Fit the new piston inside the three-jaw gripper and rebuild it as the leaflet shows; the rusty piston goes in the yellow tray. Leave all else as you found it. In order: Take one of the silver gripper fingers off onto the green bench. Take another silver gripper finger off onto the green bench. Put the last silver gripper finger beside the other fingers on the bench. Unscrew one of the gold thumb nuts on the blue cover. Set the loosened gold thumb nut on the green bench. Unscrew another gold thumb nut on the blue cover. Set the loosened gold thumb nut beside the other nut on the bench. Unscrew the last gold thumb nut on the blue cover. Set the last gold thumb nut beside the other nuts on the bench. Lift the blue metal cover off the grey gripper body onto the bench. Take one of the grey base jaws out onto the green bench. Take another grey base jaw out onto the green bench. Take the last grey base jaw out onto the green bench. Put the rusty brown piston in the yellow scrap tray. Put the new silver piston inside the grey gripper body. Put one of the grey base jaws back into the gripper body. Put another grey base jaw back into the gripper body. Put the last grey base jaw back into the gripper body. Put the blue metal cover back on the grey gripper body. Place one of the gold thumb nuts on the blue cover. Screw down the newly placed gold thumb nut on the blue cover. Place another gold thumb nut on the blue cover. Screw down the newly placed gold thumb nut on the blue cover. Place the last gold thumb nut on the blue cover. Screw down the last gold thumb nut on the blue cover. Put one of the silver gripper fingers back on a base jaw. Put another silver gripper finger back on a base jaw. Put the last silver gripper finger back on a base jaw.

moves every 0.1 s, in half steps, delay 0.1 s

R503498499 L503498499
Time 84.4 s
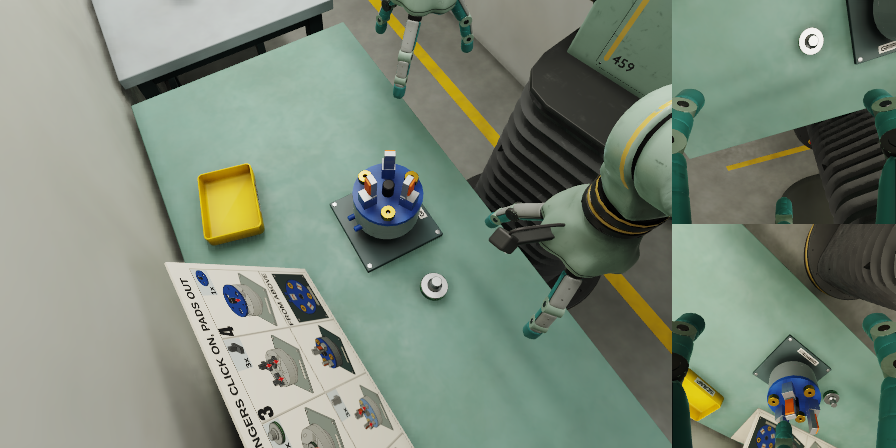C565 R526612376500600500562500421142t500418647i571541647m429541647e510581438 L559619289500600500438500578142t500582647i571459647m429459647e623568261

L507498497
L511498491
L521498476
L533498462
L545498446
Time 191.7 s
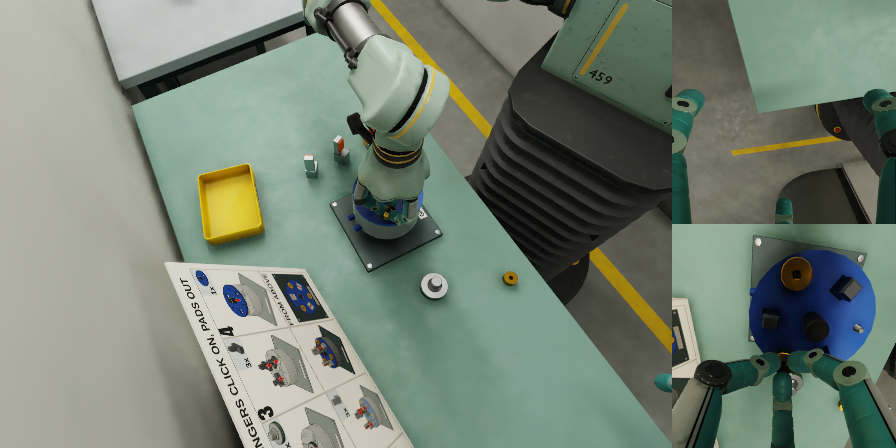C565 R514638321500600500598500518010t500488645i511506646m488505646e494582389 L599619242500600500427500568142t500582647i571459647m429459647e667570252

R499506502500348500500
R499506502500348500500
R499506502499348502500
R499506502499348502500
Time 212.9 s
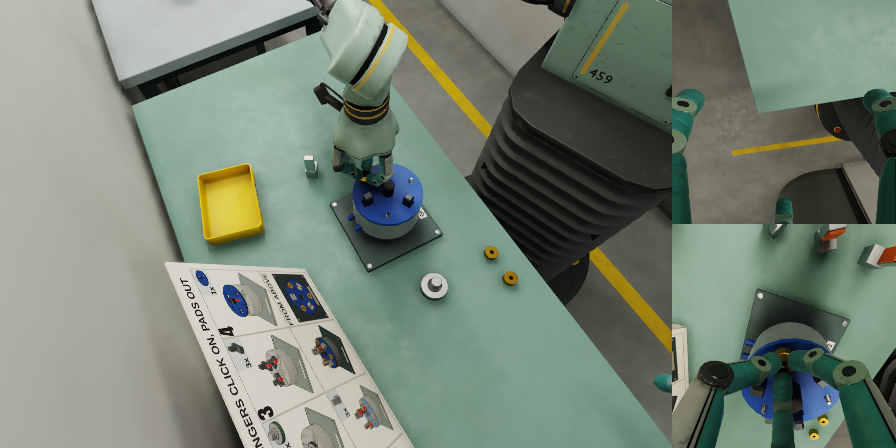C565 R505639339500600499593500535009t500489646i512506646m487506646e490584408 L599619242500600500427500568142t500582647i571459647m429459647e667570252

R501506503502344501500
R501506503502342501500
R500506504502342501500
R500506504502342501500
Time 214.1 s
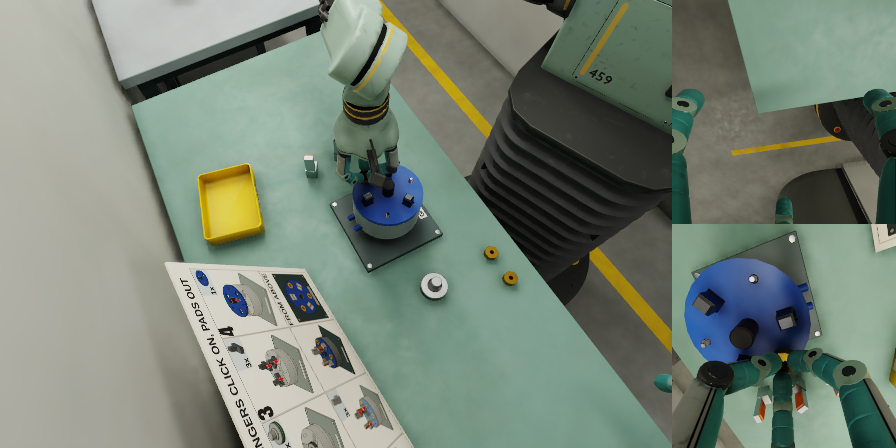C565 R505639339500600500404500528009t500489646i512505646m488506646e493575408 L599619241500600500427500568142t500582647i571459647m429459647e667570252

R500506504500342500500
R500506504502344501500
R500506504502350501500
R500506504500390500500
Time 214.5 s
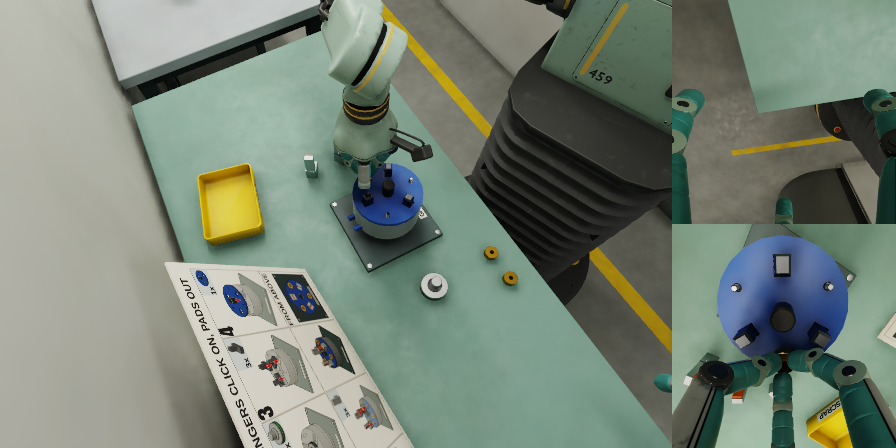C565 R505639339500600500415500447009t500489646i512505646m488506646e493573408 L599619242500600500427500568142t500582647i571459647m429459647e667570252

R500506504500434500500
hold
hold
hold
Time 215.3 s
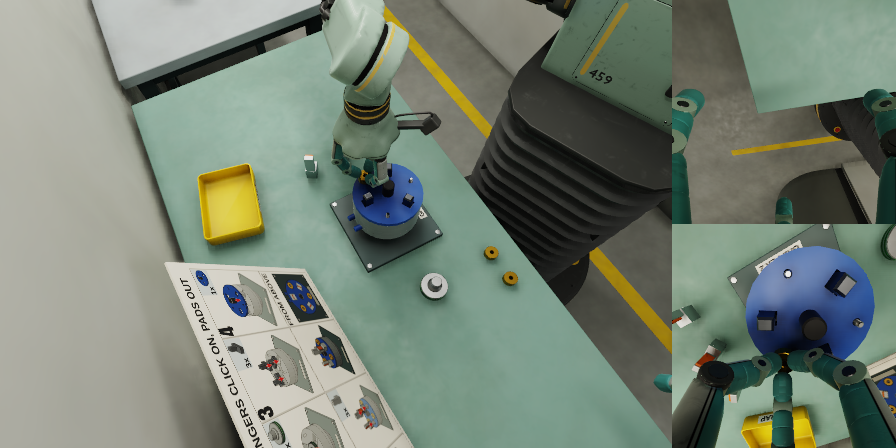C565 R505639339499600500448499415009t500489646i512505646m488506646e494571408 L599619242500600500427500568142t500582647i571459647m429459647e667570252

R500496504500604500500t500491501i505504500m495504500
R500496504500628500500t500491501i506505500m494504500
R500496504500640500500t500494501i505505501
R501498503500644500500i503502501e497508497
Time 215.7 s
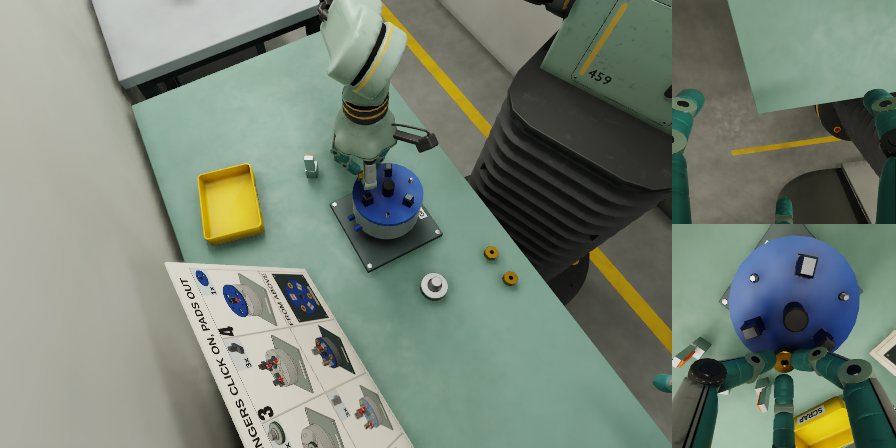C565 R505639339500600500416500446019t500482646i515508646m485509646e493573408 L598619242500600500427500568142t500582647i571459647m429459647e667570252

R502498501500646500500
R502498501500648500500
R502498501500648500500
R501498503500648500500i499500500
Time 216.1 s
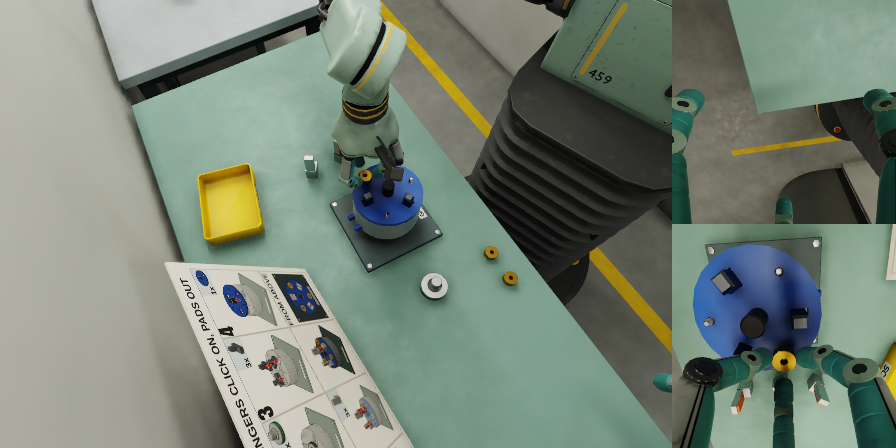C565 R505639339500600500402500521025t500480647i518510647m482510646e493574408 L599619242500600500427500568142t500582647i571459647m429459647e667570252

R501498503500648500500
R501498503500648500500
R502496501499648502500
R501498503499648502500
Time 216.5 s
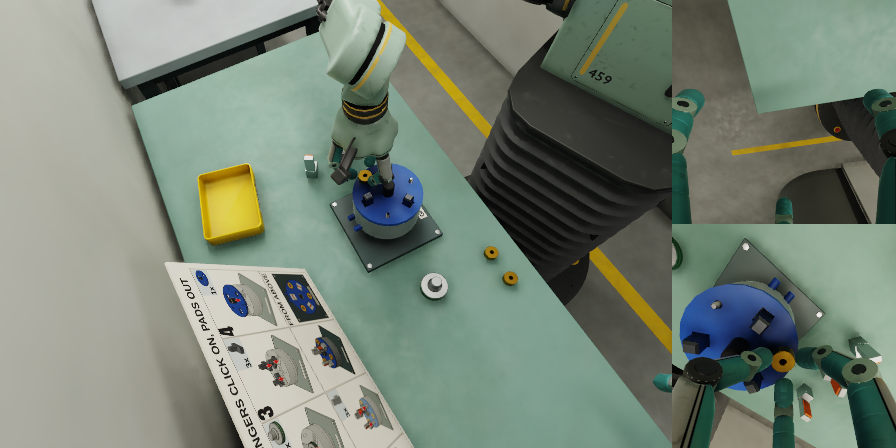C565 R505639339501600500447500585025t500480647i517510647m482510646e492577408 L599619242500600500427500568142t500582647i571459647m429459647e668570252

R501498503500646500500
R501498503500646500500
R501498503500646500500
R502498501500648500500
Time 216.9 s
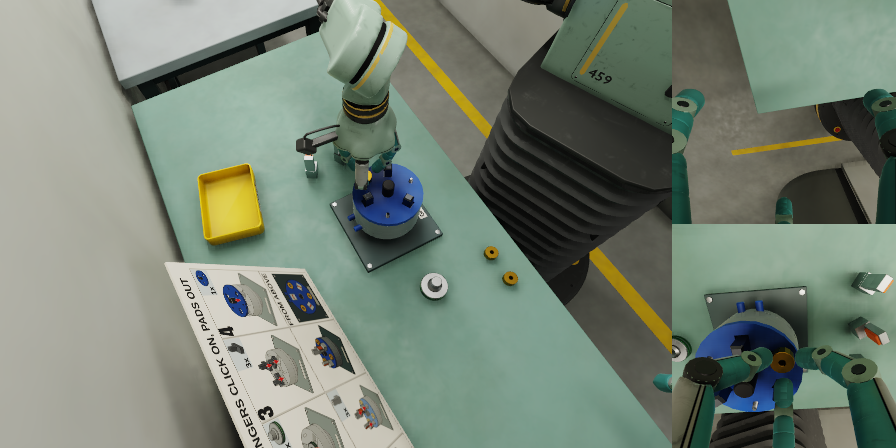C565 R505639339500600500533500595025t500480647i517510647m482510646e491580408 L599619242500600500427500568142t500582647i571459647m429459647e668570252

R502498501500648500500
R502498501500648500500
R501498503500648500500
R501498503500648500500
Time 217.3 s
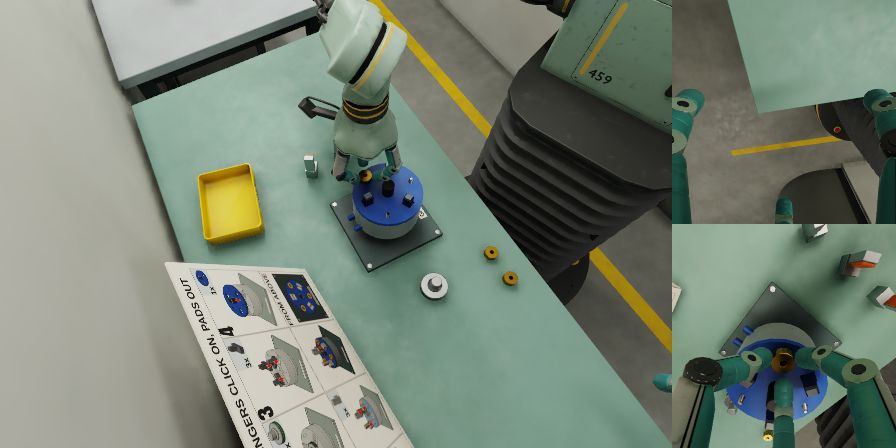C565 R505639339500600500590500543025t500480647i517510647m482510646e490584408 L599619242500600500427500568142t500582647i571459647m429459647e668570252

R501498503500648500500
R502496501500648500500e497518490
R502498501500648500500
R502498501500646500500
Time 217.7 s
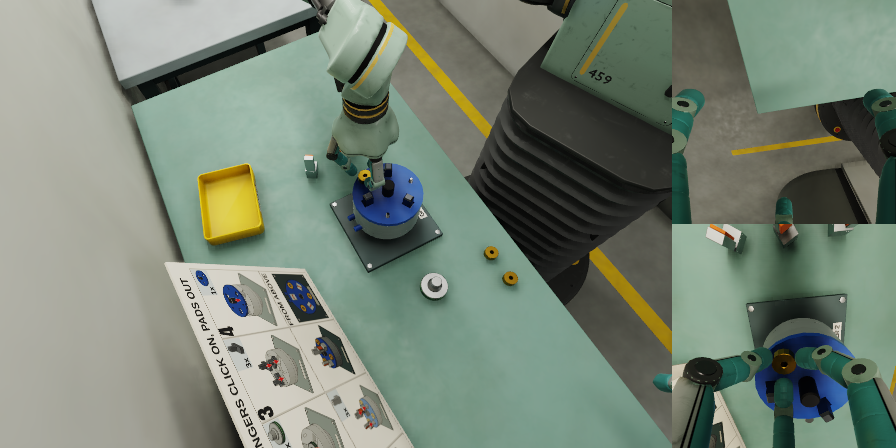C565 R505639339500600500597500475025t500480647i517510647m482510646e490586408 L599619242500600500427500568142t500582647i571459647m429459647e668570252

R501498503500646500500t500504500i496498500m503499500
R501498503500646500500t500505500i496497500m504498500
R501498503500642500500t500505500i496497500
R501504503500618500500t500505500i496497500m504498500
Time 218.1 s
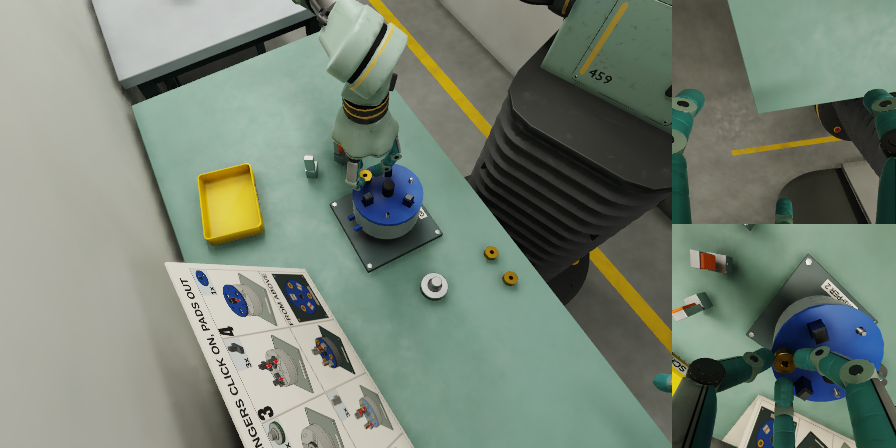C565 R505639339500600500550500413020t500483647i515509647m484509646e489590407 L599619242500600500427500568142t500582647i571459647m429459647e668570252

R502508501500580500500m504498500
R502508501500506500500t500502499i497499499m502499499
R499506502500434500500t500505498i492497497m506496497
R499506502500382500500t500508496i487495494m511494494
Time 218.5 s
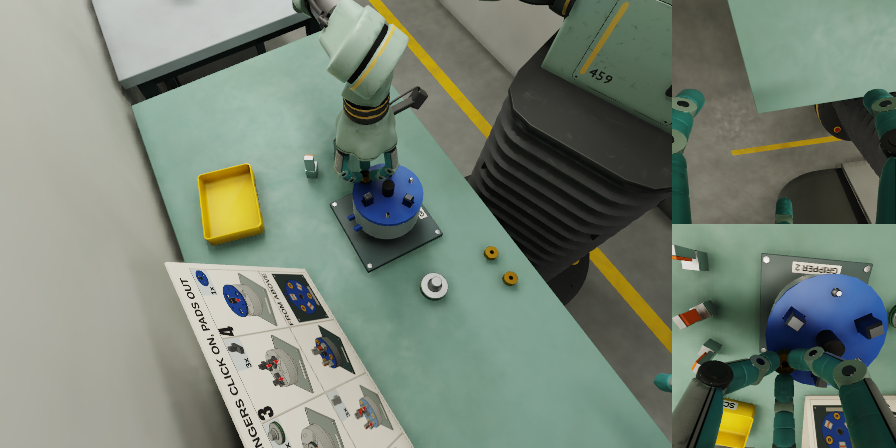C565 R505639339500600500503500400012t500487647i513505647m487507646e489593406 L599619242500600500427500568142t500582647i571459647m429459647e668570252

R499506504500356500500t500509496i486494493m513494494
R499506504500348500500
R499506504500344500500
R499506502500342500500
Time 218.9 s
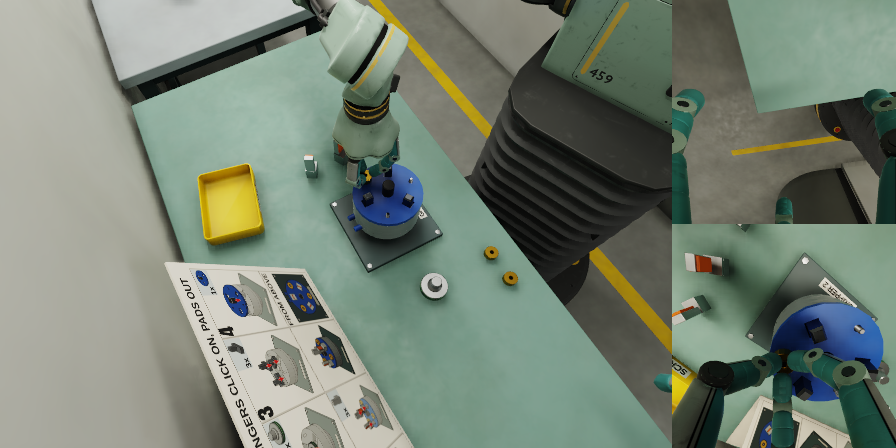C565 R505639339500600500571500430009t500489646i512506646m487506646e489588407 L599619242500600500427500568142t500582647i571459647m429459647e667570252

R499506502500342500500
R499506502500342500500
R501506503500342500500
R501506503499342502500
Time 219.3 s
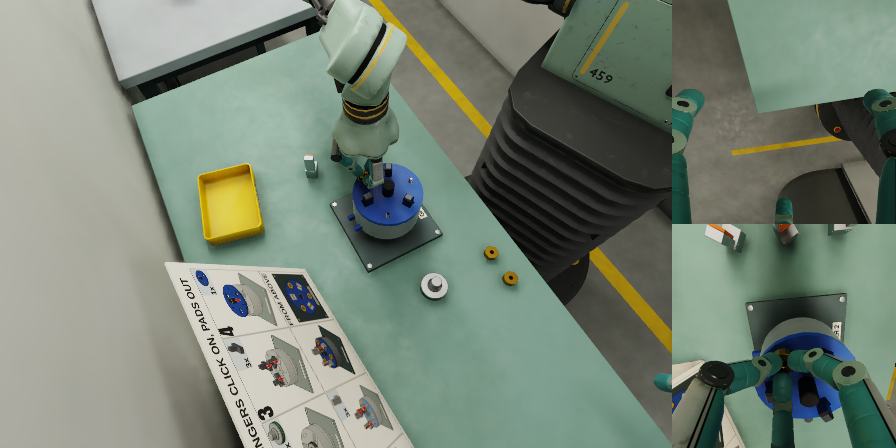C565 R505639339500600500600500506009t500489646i512506646m487506646e490585408 L599619242500600500427500568142t500582647i571459647m429459647e667570252

R501506503499342502500
R501506503500342500500
R501506503502342501500
R501506503502342501500
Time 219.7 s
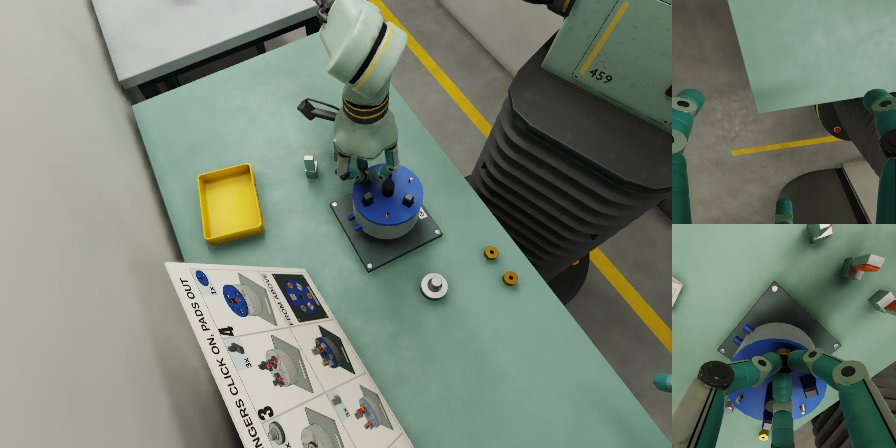C565 R505639339500600499571500571009t500489646i512505646m487506646e491582408 L599619242500600500427500568142t500582647i571459647m429459647e667570252

R501506503500342500500
R501506503500342500500e506480496
R502506505500342500500
R502506505500342500500
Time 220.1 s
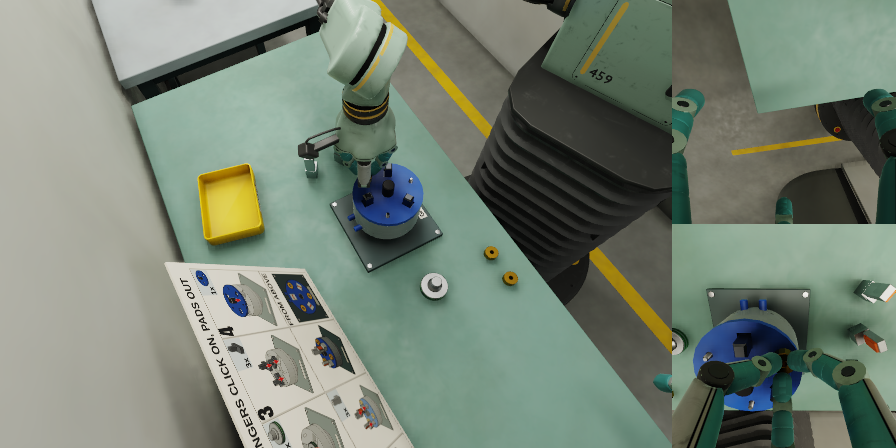C565 R505639339500600500495500600009t500489646i512505646m487506646e491579408 L599619242500600500427500568142t500582647i571459647m429459647e667570252

R502506505500342500500
R502506505502342501500
R502506505502342501500
R502506505502342501500
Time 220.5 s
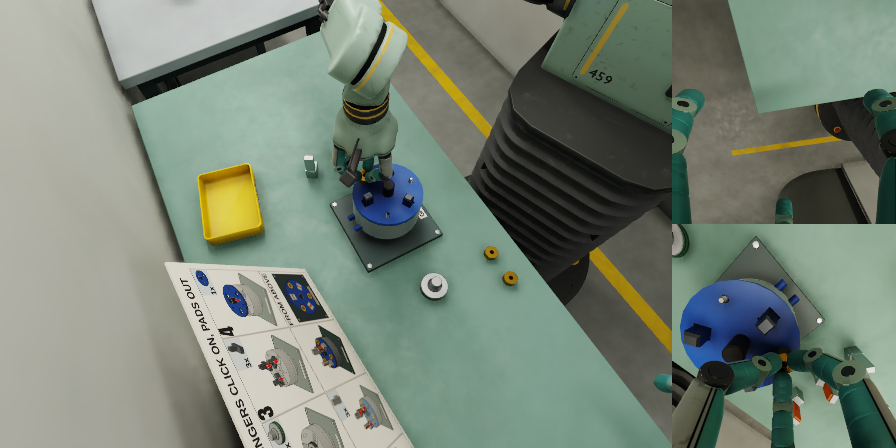C565 R505639339500600499417500555009t500489646i512505646m487506646e492575408 L599619241500600500427500568142t500582647i571459647m429459647e668570252

R500506504503344499500
R500506504503344499500
R500506506503344499500
R500506506500342500500
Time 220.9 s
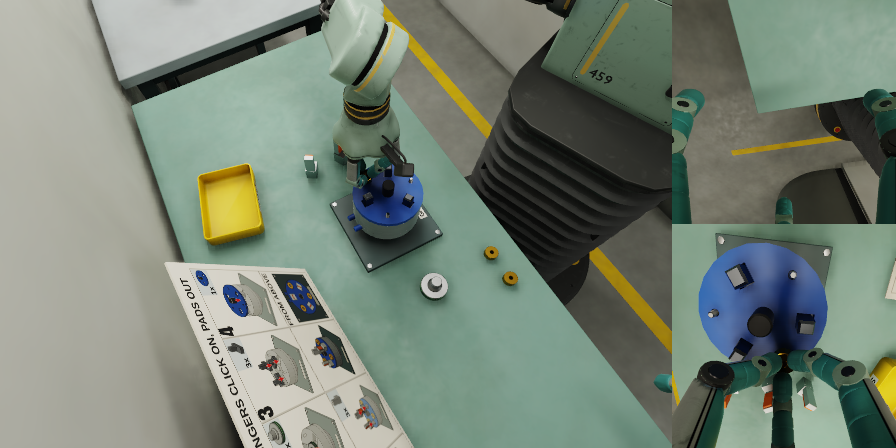C565 R505639339500600500401500486009t500489646i512505646m487506646e493573408 L599619241500600500427500568142t500582647i571459647m429459647e668570252

R500506506500350500500
R500506506500388500500
hold
R499506504503470499500
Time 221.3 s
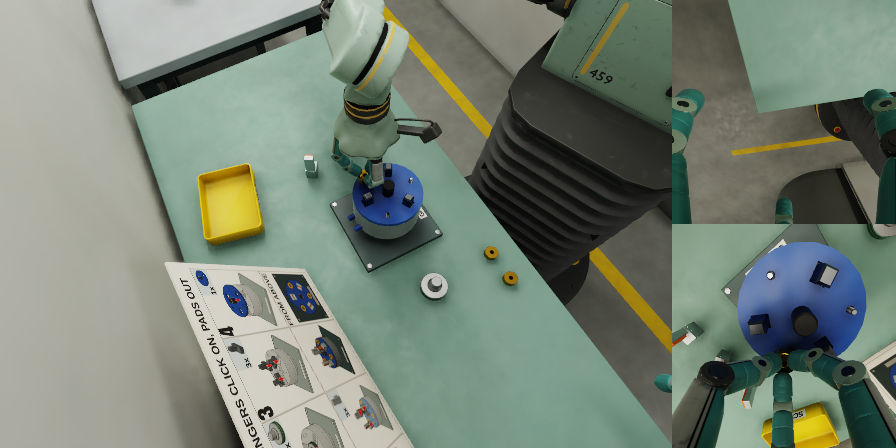C565 R505639339500600499440499420009t500489646i512505646m487506646e494572408 L599619241500600500427500568142t500582647i571459647m429459647e668570252

hold
hold
hold
R500506506500498500500
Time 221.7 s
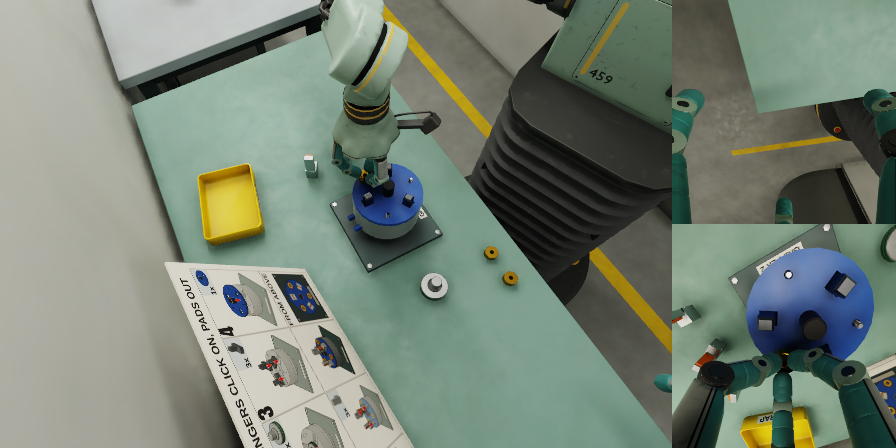C565 R505639339500600500450500413009t500489646i512505646m487506646e494571408 L599619241500600500427500568142t500582647i571459647m429459647e667570252

hold
hold
R498502506500514500500i487494493
R498498506500532500500t500504497i491496495m508497495
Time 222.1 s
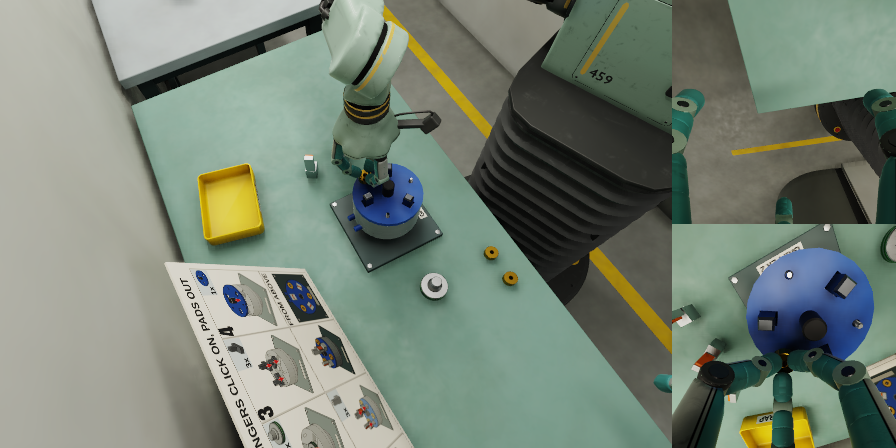C565 R505639339500600500449500414009t500489646i512505646m487506646e494571408 L599619241500600500427500568142t500582647i571459647m429459647e667570252

R499496504500570500500t500496500i499501499m501501499
R500496504500604500500t500491501i505505500m495504500e500502496
R500496504500630500500t500490501i505506500m494504501
R500496504500642500500t500494501
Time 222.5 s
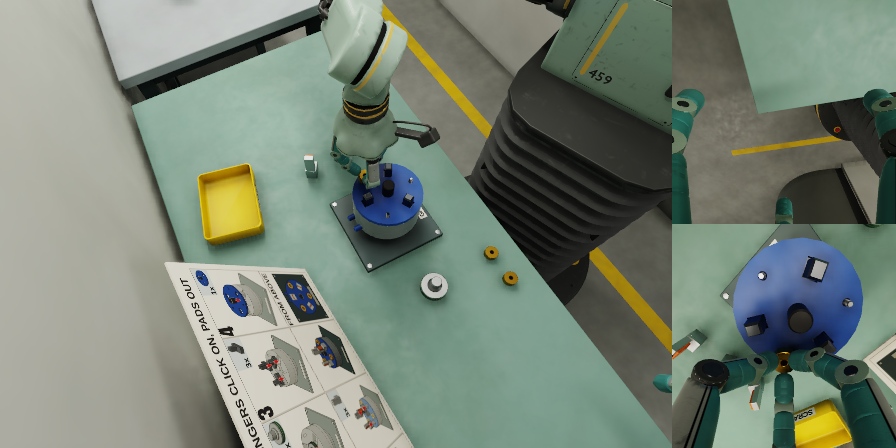C565 R505639339500600500421500438016t500484646i514507646m486508646e493572408 L598619241500600500427500568142t500582647i571459647m429459647e667570252

R501496503500646500500
R501498503500646500500i501500500
R502498501500648500500
R502498501500648500500
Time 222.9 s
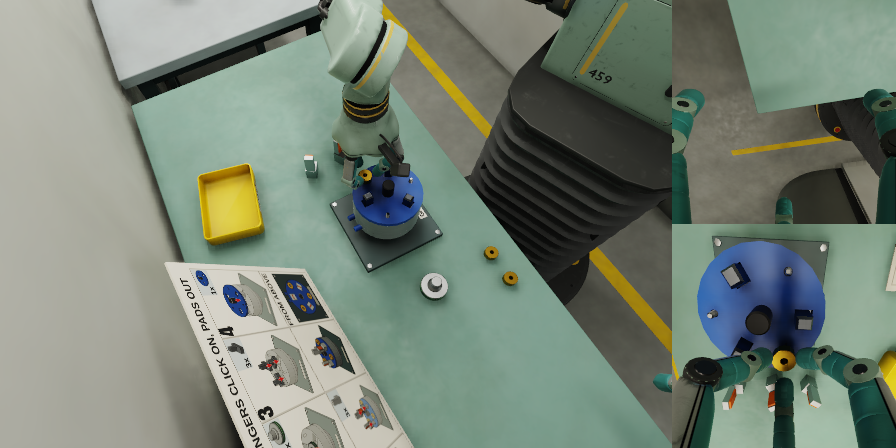C565 R505638339500600500401500511025t500480647i518510646m482510647e493573408 L599619242500600500427500568142t500582647i571459647m429459647e667570252

R502498501500648500500
R501498503500648500500
R501498503500648500500
R501498503500648500500
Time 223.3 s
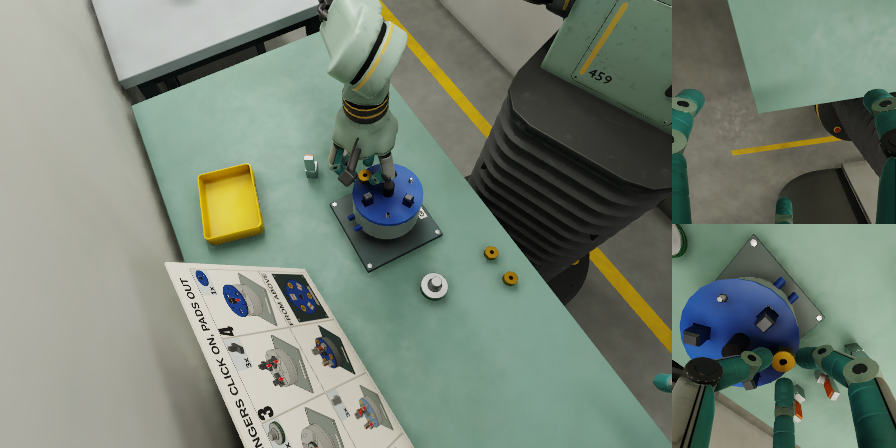C565 R505638339500600500447500585025t500480647i518510646m482510647e492576408 L599619242500600500427500568142t500582647i571459647m429459647e668570252

R501498503500648500500
R502498501500648500500
R502498501500648500500e498510495
R502498501499648502500
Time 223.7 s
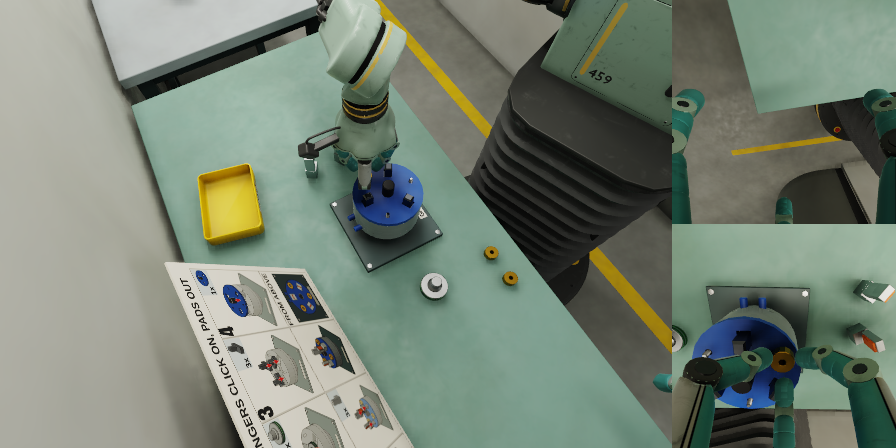C565 R505638339500600500514500599025t500480647i518510646m482510647e491578408 L599619242500600500427500568142t500582647i571459647m429459647e668570252

R501498503499648502500
R501496503500648500500
R501498503500648500500
R501498503500648500500
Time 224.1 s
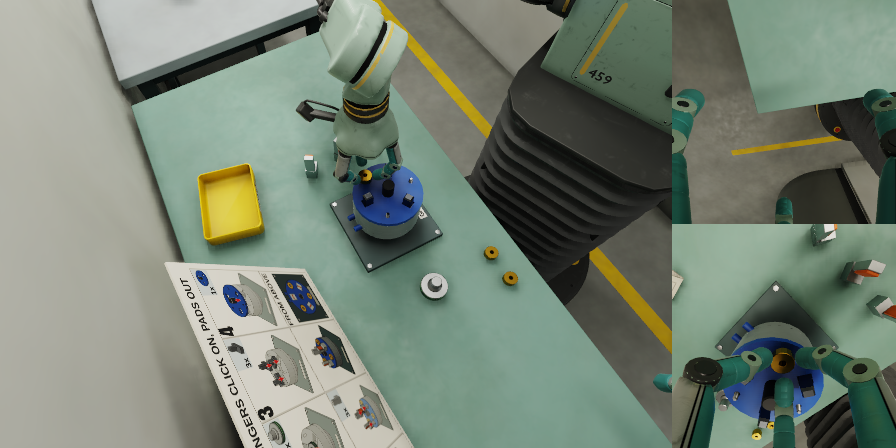C565 R505638339500600500580500559025t500480647i518510646m482510647e491580408 L599619242500600500427500568142t500582647i571459647m429459647e668570252

R501498503500648500500
R502498501500648500500
R502498501500648500500
R501498503500648500500
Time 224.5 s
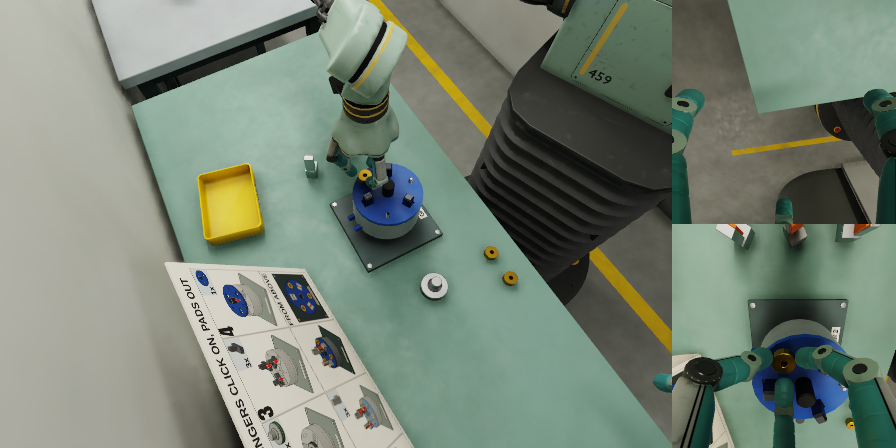C565 R505638339500600500599500484025t500480647i518510646m482510647e490584408 L599619242500600500427500568142t500582647i571459647m429459647e668570252

R501498503500648500500
R501498503500648500500t500504500i497498500m503498500
R502498501500648500500t500505500i496498500m504497500
R502498501500642500500t500505500m504497500
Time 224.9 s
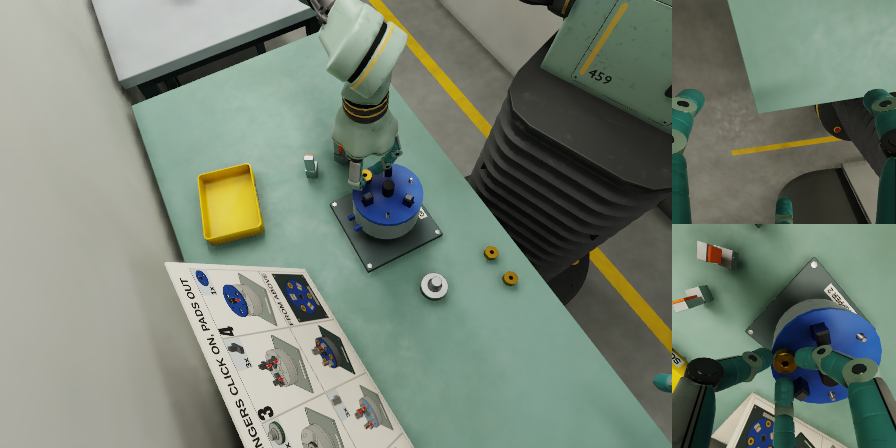C565 R505638339500600500557500418022t500482647i517509646m483510647e490588407 L599619242500600500427500568142t500582647i571459647m429459647e668570252

R502502501500618500500t500505500i496498500m505497500
R501508503500578500500i496498500
R501508503500504500500t500503499i497498499m504498498
R501506503500434500500t500506497i492496496m509495495
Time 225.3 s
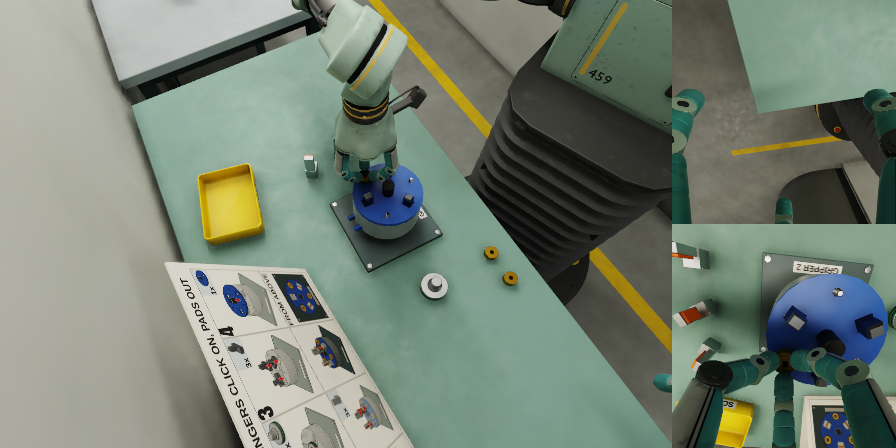C565 R505639339500600500501500400012t500487647i513507646m488507647e489591406 L599619242500600500427500568142t500582647i571459647m429459647e668570252

R501506503500382500500t500510495i487493493m513492492
R500506504500358500500
R500506504500348500500
R500506504500344500500m514494493
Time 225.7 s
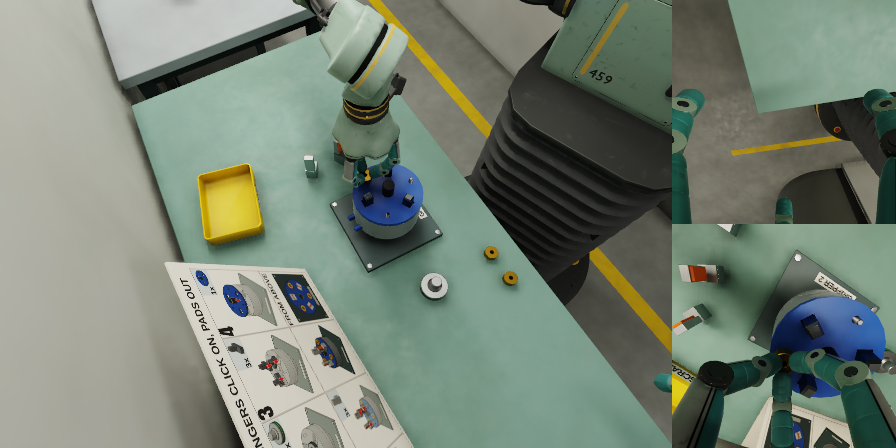C565 R505639339500600499563500422010t500489645i512507646m487505646e489588407 L599619242500600500427500568142t500582647i571459647m429459647e667570252

R500506504502342501500
R500506504502342501500
R500506504502342501500
R500506504500342500500
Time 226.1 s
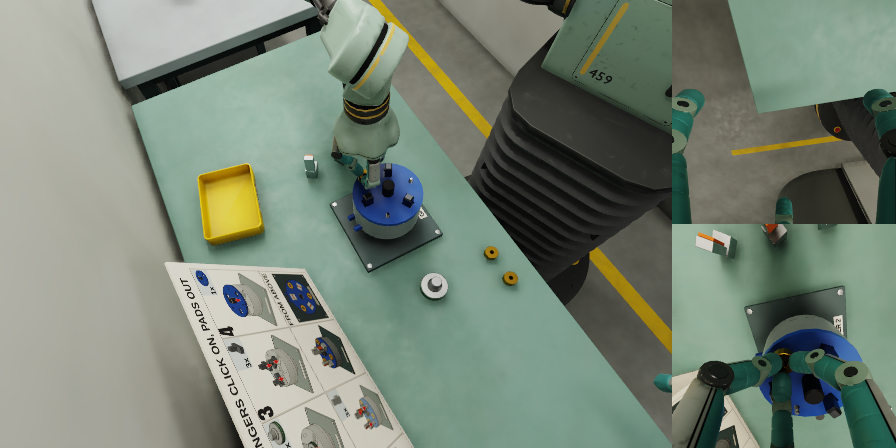C565 R505639339500600500599500484010t500489645i511507646m487505646e490586408 L599619242500600500427500568142t500582647i571459647m429459647e667570252

R500506504500342500500
R500506504500342500500
R500506504502342501500
R501506503502342501500
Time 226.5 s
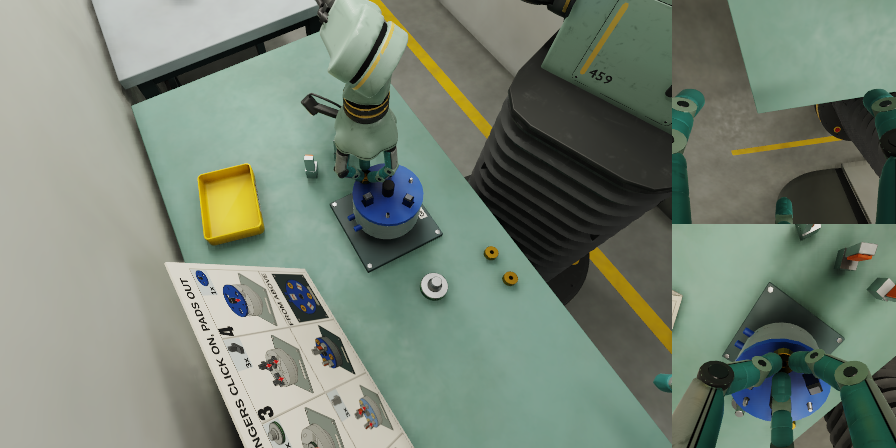C565 R505639339500600499578501562010t500489645i511507646m487505646e491582408 L599619242500600500427500568142t500582647i571459647m429459647e667570252

R501506503502342501500
R500506504502342501500
R500506504500342500500
R500506504500342500500
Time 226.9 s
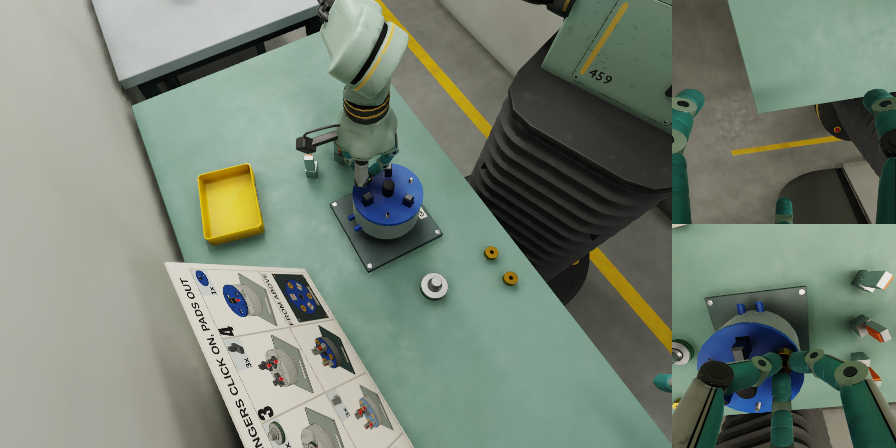C565 R505639339500600500507500600010t500489646i511507646m487505646e491579408 L599619242500600500427500568142t500582647i571459647m429459647e667570252

R500506504500342500500e506480496
R500506504502342501500
R500506504502342501500
R500506504502344501500
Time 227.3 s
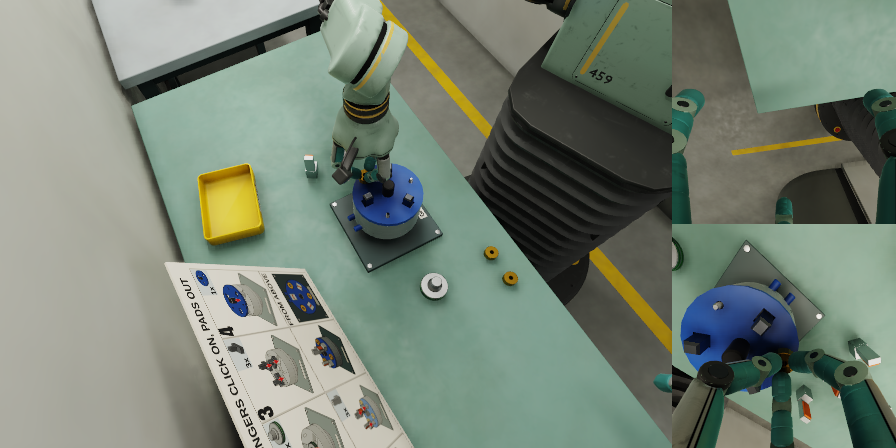C565 R505639339500600499430500572010t500489646i512507646m487505646e492576408 L599619242500600500427500568142t500582647i571459647m429459647e667570252

R500506504503344499500
R500506504502342501500
R500506504500342500500
R500506504500342500500
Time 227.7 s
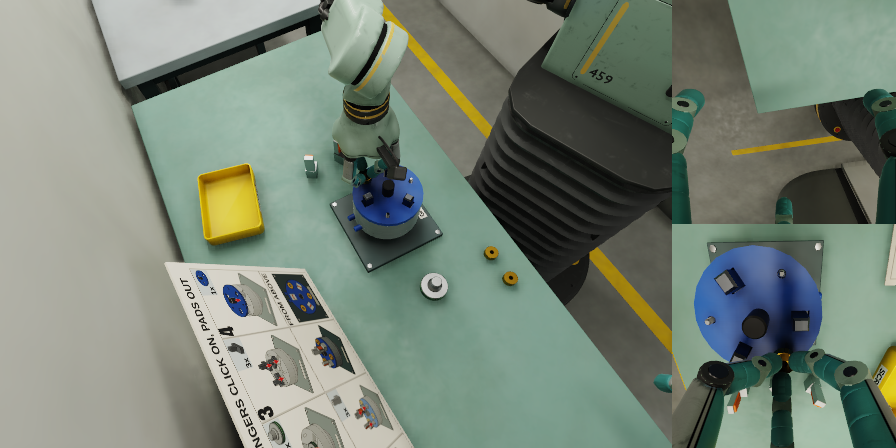C565 R505639339500600500400500497009t500489645i512507646m487505646e493573408 L599619241500600500427500568142t500582647i571459647m429459647e667570252

R500506504500342500500
R500506504502350501500
R500506504502388501500
hold
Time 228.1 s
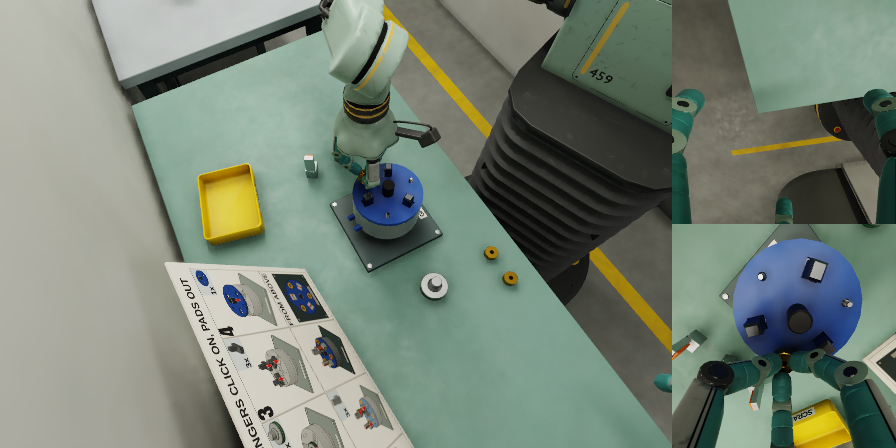C565 R505638339500600499434499425009t500489645i512507646m487505646e494571408 L599619242500600500427500568142t500582647i571459647m429459647e667570252

hold
hold
hold
hold
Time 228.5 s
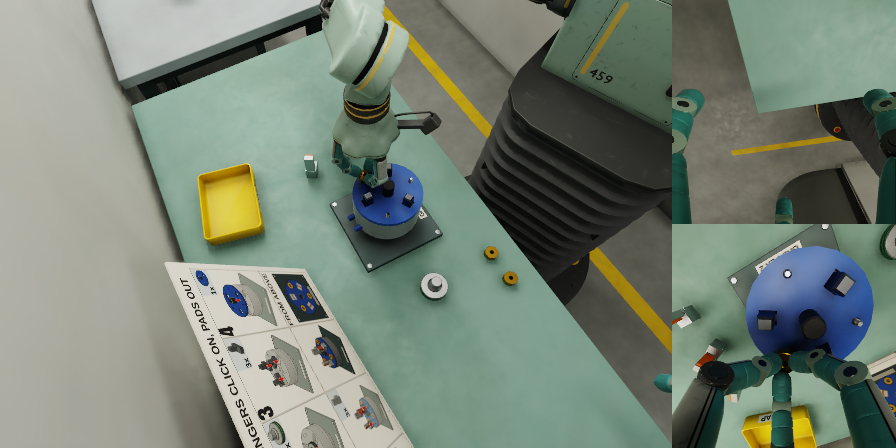C565 R505638339500600500449499414009t500489645i512507646m487505646e494571408 L599619242500600500427500568142t500582647i571459647m429459647e667570252

R500500504501512498500i489493494
R500496504501532498500t500504498i493495496m509497495
R500496504501568498500t500496500i500500499m501501499
R500496504500604500500t500491501i505503500m495504500
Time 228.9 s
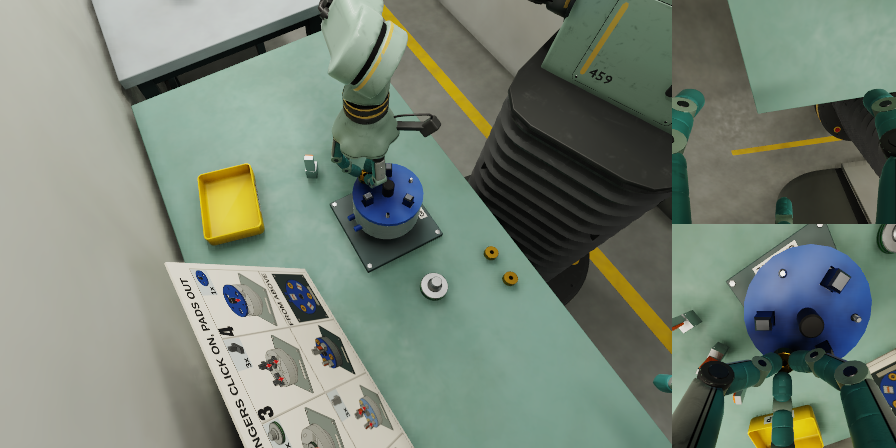C565 R505638339500600500441500419010t500489646i512507646m488505646e494571408 L599619241500600500427500568142t500582647i571459647m429459647e667570252

R500496504500628500500t500490502i505504501m494505501
R501496503500640500500t500493501i505504501m494504501
R501496503500646500500
R502498501500648500500i501501500e498508495
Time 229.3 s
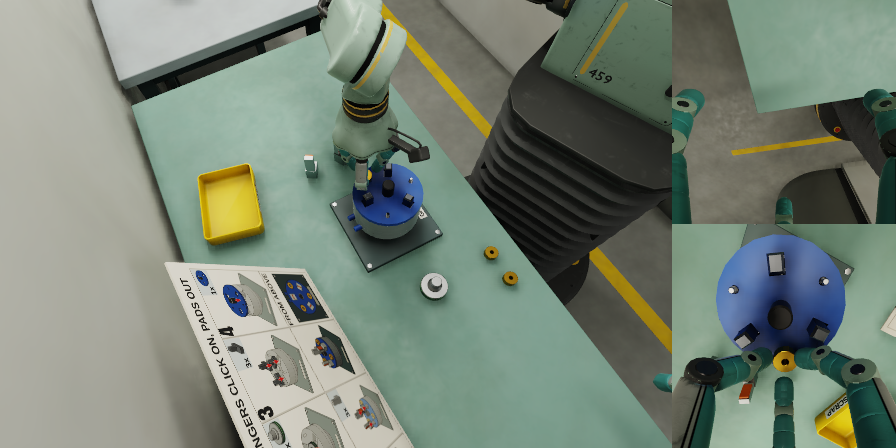C565 R505638339500600500404500472024t500480647i517510647m483510647e493572408 L599619242500600500427500568142t500582647i571459647m429459647e668570252

R502498501500648500500t500501500
R501498503500648500500t500501500
R501498503500646500500
R501496503500646500500
